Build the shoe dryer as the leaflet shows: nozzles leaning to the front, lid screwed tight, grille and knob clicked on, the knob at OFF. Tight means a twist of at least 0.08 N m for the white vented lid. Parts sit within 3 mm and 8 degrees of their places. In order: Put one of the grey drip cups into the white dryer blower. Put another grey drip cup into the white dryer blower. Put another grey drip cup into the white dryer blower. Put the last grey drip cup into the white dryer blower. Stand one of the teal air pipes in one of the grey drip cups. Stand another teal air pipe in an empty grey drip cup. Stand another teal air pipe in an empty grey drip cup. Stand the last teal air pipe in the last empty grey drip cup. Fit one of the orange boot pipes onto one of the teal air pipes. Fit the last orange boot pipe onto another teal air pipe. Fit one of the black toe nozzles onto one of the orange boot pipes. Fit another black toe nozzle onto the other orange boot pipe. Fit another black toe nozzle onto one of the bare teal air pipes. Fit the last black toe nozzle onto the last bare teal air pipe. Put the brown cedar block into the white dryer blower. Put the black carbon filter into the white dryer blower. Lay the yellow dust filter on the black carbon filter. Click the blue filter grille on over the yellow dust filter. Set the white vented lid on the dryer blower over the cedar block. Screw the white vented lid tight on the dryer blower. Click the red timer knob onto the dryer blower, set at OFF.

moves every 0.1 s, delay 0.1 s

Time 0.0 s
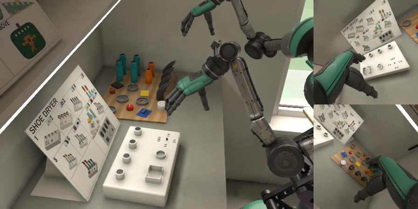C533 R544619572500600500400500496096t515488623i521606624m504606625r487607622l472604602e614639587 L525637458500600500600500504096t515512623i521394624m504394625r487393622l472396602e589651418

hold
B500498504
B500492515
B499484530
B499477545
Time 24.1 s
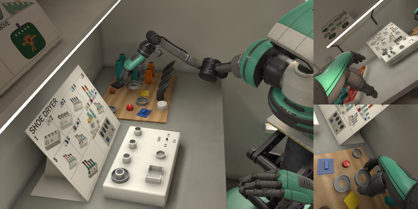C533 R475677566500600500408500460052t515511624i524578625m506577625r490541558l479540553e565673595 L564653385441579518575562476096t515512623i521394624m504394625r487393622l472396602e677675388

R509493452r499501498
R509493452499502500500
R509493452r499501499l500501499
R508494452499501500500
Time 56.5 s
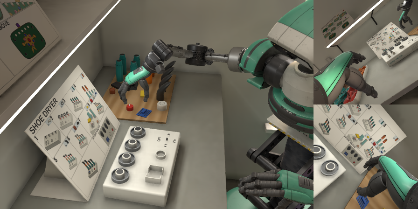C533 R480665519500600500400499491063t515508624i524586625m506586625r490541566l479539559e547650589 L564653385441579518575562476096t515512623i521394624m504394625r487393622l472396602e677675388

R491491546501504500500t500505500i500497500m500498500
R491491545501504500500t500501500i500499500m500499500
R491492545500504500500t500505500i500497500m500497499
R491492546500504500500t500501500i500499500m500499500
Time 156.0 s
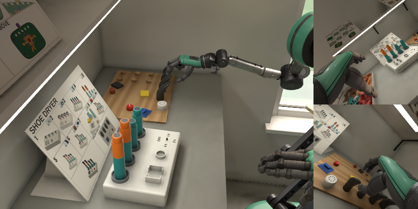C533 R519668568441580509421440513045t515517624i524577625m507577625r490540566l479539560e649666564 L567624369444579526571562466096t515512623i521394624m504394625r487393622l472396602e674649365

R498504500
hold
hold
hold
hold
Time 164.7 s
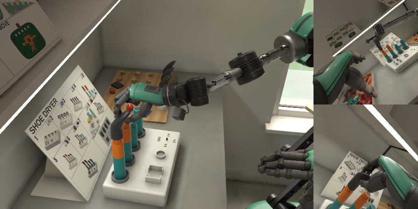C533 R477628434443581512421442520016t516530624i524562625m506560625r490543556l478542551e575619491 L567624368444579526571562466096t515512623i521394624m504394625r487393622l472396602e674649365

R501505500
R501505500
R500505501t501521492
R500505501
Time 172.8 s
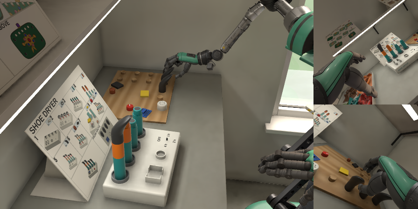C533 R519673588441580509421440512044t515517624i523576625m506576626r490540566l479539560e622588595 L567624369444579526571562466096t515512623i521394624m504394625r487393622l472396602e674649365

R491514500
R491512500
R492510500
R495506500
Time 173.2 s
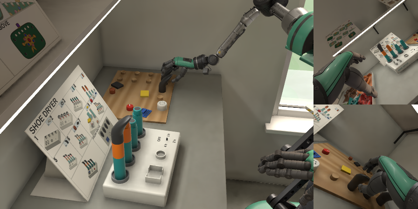C533 R515679588441580509421440512044t515517624i523576625m506576626r490540566l479539560e617593595 L567624369444579526571562466096t515512623i521394624m504394625r487393622l472396602e674649365

R497504500
hold
hold
hold
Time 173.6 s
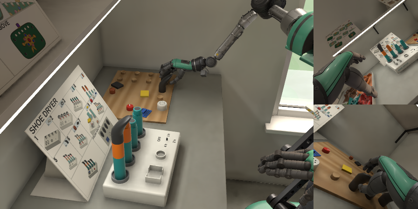C533 R513681588441580509421440512044t515517624i523576625m506576626r490540566l479539560e616595594 L567624369444579526571562466096t515512623i521394624m504394625r487393622l472396602e674649365

Rt500506500i500494500m501494500
Rt500511500i500489500m501488500
Rt500512500i500488500m500487500
Rt500511500i500487500m500487500
Rt500510500i500494500m500494499
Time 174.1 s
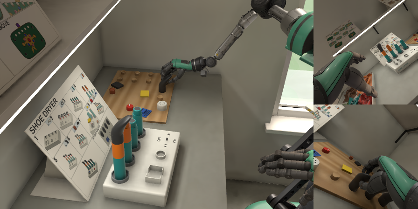C533 R513681588441580509421440512022t515528624i524565626m506564626r490540566l479539560e616595595 L567624369444579526571562466096t515512623i521394624m504394625r487393622l472396602e674649365

Rt500498500i500496500m500499499
Rt500507497i499496498m499495497r500500499l500500499
Rt501515495i499492497m499491496r500500497l500500497
Rt502523492i498490496m499489495l501500497
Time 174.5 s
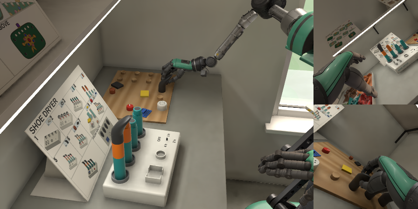C533 R513681588441580509421440512019t515528624i524562626m506562625r490540565l479539559e616595594 L567624369444579526571562466096t515512623i521394624m504394625r487393622l472396602e674649365

Rt502521493m500490496r500500497
Rt502521493i498490497m500489496r500500497l501501497
hold
Rr500500497l500500498
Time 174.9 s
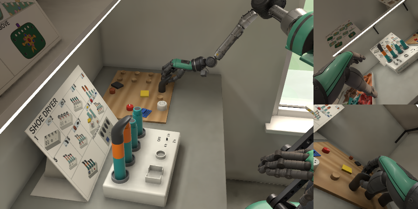C533 R513681588441580509421440512017t515530624i523562625m507562625r490540561l479540556e616595595 L567624369444579526571562466096t515512623i521394624m504394625r487393622l472396602e674649365

Rr500501497l500500498
R500501499
Rr500501498l500501498
hold
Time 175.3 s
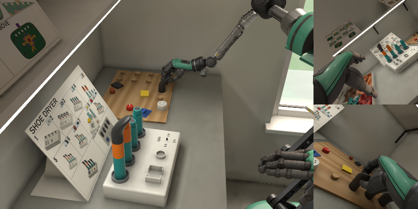C533 R513681588441580509421440512017t515530624i523561626m507562626r490541558l479540553e616595594 L567624369444579526571562466096t515512623i521394624m504394625r487393622l472396602e674649365

Rr500501498l500501498
R500500500
R500497501
R500492501r499501499l500501499
R500484501
R501477499
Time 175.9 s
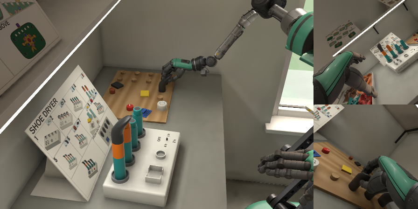C533 R513680588441580509421440512017t515530624i523561626m507561626r490542556l478541551e617594595 L567624369444579526571562466096t515512623i521394624m504394625r487393622l472396602e674649365

R500469495
R498464489
R494465478
R492469469499500500500
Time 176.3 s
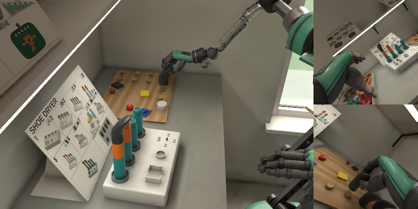C533 R513668586441580509421440513017t515530624i523561626m507561626r490542556l478542551e621588595 L567624369444579526571562466096t515512623i521394624m504394625r487393622l472396602e674649365

R490471463
R489471461
R490471461500501500500
R491471461
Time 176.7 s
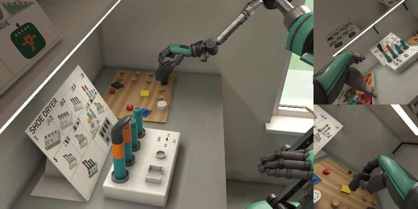C533 R509655572441580509421440513017t515530624i523561626m507561626r490542556l478542551e621584593 L567624369444579526571562466096t515512623i521394624m504394625r487393622l472396602e674649365

R492472460
R493471460499500500500
R492471461e486508498
R490470462e482515497
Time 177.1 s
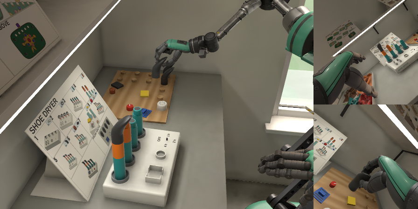C533 R505643555441580509421440514017t515530624i523561626m507561626r490542556l478542551e617586593 L567624369444579526571562466096t515512623i521394624m504394625r487393622l472396602e674649365

R490471461
R491474460
R490475459500501500500
R489478459
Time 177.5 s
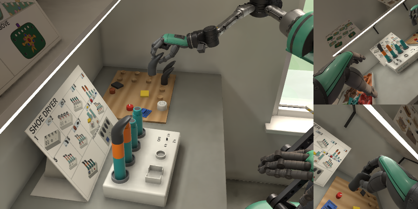C533 R501631538441580509421441515017t515530624i523561626m507561626r490542556l478542551e608596592 L567624369444579526571562466096t515512623i521394624m504394625r487393622l472396602e674649365

R489481458
R489484456499500501500
R490488453e464538456
R491492452e467525454
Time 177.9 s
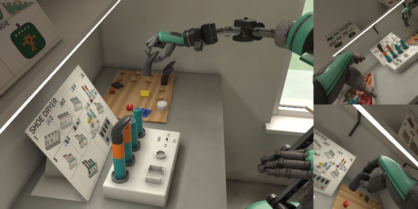C533 R496623521442581509421441516017t515530624i523561626m507561626r490542556l478542551e593622580 L567624369444579526571562466096t515512623i521394624m504394625r487393622l472396602e674649365

R491495452e471518454
R491498452e475513455
R490500453
R490500453
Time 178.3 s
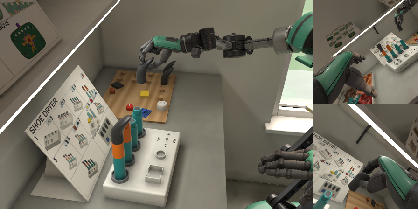C533 R492621501442581509421441516016t515530624i523561625m507561626r490542556l478542551e580631561 L567624369444579526571562466096t515512623i521394624m504394625r487393622l472396602e674649365

R491499452
R492498452
R491498452
R491498452e491491456
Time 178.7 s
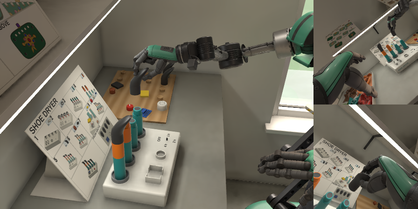C533 R487621481442581509421441516016t515530624i523561625m507561626r490542556l478542551e572632541 L567624369444579526571562466096t515512623i521394624m504394625r487393622l472396602e674649365

R492499454
R492500458
R493502464
R494503470
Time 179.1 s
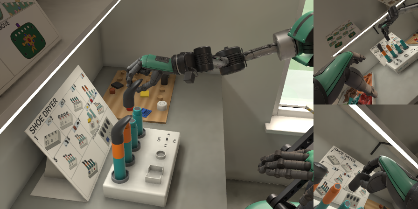C533 R483621461442581509421441516016t515530624i523561625m507561626r490542556l478542551e569628523 L567624369444579526571562466096t515512623i521394624m504394625r487393622l472396602e674649366

R496508480
R498513490500500500500
R499511498
R500508500
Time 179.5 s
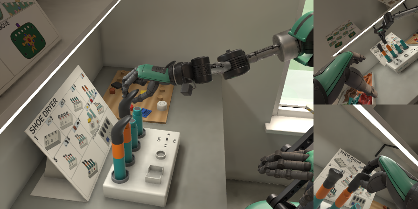C533 R481624452442581509421441516016t515530624i523561625m507561626r490542556l478542551e570627514 L567624368444579526571562466096t515512623i521394624m504394625r487393622l472396602e674649366

hold
hold
hold
R500500500501499500500
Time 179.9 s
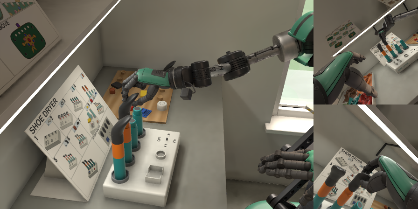C533 R481626452441581509421441516016t515530624i523561625m507561626r490542556l478542551e570628515 L567624368444579526571562466096t515512623i521394624m504394625r487393622l472396602e674649366

R500501499504497500500
R500501499505496501500
R501501499
R501502500
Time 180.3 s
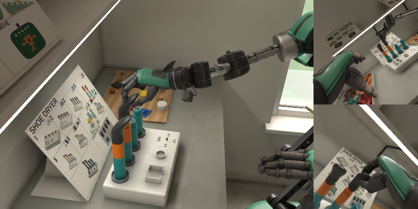C533 R481626451440580511421440510016t515530624i523561625m507561626r490542556l478542551e570628515 L567624369444579526571562466096t515512623i521394624m504394625r487393622l472396602e674649366

R500503500
R500503501
R501504500
R501504500
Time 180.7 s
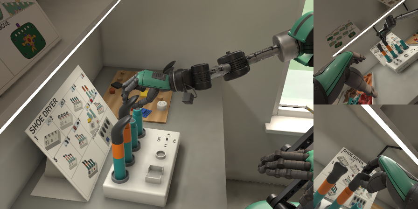C533 R481628451440580511421440510016t515530624i523561625m507561626r490542556l478542551e570629516 L567624369444579526571562466096t515512623i521394624m504394625r487393622l472396602e674649366

R500505500
R499505500
R499505500
R500505500
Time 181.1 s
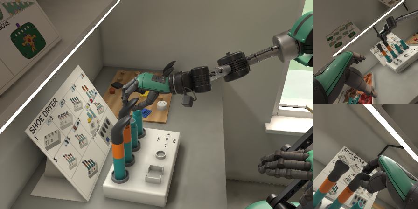C533 R481630451440580511421440510016t515530624i523561625m507561626r490542556l478542551e570630516 L567624369444579526571562466096t515512623i521394624m504394625r487393622l472396602e674649366

R501505500
R500505500
R500504500
hold
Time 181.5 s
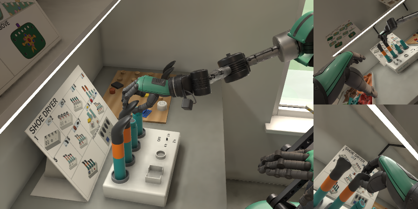C533 R481632451440580511421440510016t515530624i523561625m507561626r490542556l478542551e571631516 L567624369444579526571562466096t515512623i521394624m504394625r487393622l472396602e674649366

R501501500
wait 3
Rt500510497i500495498m499495498
Rt500499500i500499500m500499500
Ri500501500m500501500
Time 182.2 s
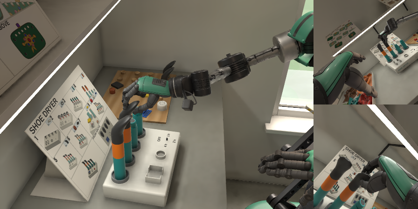C533 R481632451440579511421439510017t515530624i523561626m507561626r490542556l478542551e571631516 L567624369444579526571562466096t515512623i521394624m504394625r487393622l472396602e674649366

Rt500499500i499502500m500502500
Rt500498500i500502500m500502500
Rt500497500i500503500m500502500
Rt500492500i500510499m500510499r500500503l500499503
R500500500t500489500i500513499m500514499r500499503
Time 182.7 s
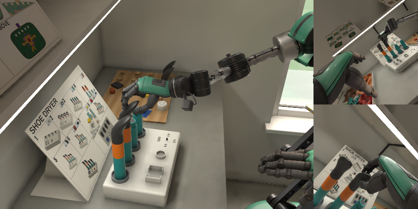C533 R481633451440580511421440510023t515527624i523564626m506564626r490542556l478542551e571631516 L567624369444579526571562466096t515512623i521394624m504394625r487393622l472396602e674649366

Rt500492500i500510500m500511500r500498507l501498506
Rt500496500m500504500l501499503
Rl501498503
Rr500500502l501499503
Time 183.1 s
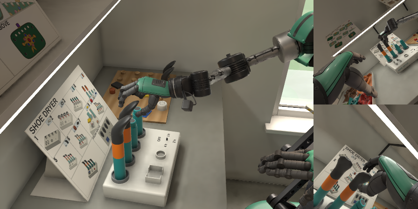C533 R481633451440580511421440510045t515517624i523577625m507577625r490540562l478540556e571631516 L567624369444579526571562466096t515512623i521394624m504394625r487393622l472396602e674649366

Ri500499500r500500502
Rr500500502
Rr500500502l500500501
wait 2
R504494500e497496502
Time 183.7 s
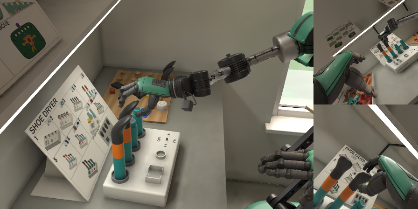C533 R481633451440580511421440510044t515517624i523576625m506576625r490540566l479539559e571631516 L567624369444579526571562466096t515512623i521394624m504394625r487393622l472396602e674649366

R509488499
R517477499
R523471502
R523476516
